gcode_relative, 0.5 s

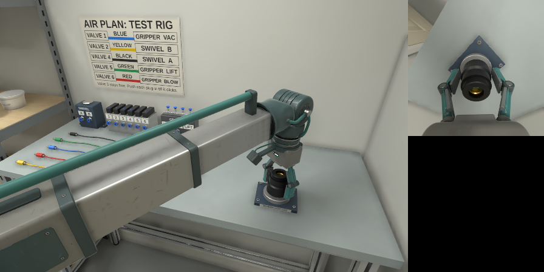R 667 -473 45, 0 1 -100, 70 71 0, 67. Camera 109 -435 494, 84 25 -49, 28 -96 -2

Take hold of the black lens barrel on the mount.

G91 G1 X0.0 Y0.0 Z0.0 A-0.4 B0.0 C59.5 S67.4
